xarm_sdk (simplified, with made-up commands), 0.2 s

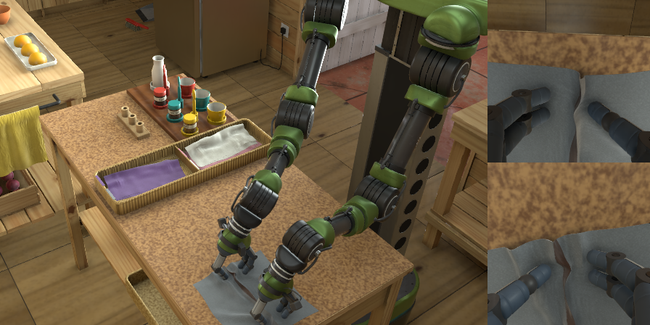R 672 165 17, -3 0 -100, -100 7 3, 37, tips 0 -27 145, 12 27 147, -12 27 146. L 672 336 17, -2 0 -100, 100 -5 -2, 38, tips 0 29 145, 12 -27 147, -12 -27 146. Base. Camera 1273 999 1183, -47 -63 -61, -82 57 3
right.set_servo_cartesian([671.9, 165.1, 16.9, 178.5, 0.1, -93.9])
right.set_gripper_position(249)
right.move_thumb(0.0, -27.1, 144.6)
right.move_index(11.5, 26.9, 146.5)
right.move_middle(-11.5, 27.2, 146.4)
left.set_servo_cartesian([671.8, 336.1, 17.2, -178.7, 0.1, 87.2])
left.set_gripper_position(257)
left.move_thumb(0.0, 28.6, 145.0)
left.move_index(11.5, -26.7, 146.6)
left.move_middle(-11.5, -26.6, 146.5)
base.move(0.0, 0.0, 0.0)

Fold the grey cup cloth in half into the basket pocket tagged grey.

right.set_servo_cartesian([670.4, 164.5, 11.3, 177.7, -0.1, -93.9])
right.set_gripper_position(47)
right.move_thumb(0.0, -8.9, 139.0)
right.move_index(11.5, 11.6, 142.5)
right.move_middle(-11.5, 12.8, 142.9)
left.set_servo_cartesian([670.3, 335.9, 10.7, -177.7, 0.2, 87.1])
left.set_gripper_position(212)
left.move_thumb(0.0, 23.5, 144.4)
left.move_index(11.5, -22.0, 145.6)
left.move_middle(-11.5, -23.0, 145.4)
base.move(-0.1, 0.0, 0.0)
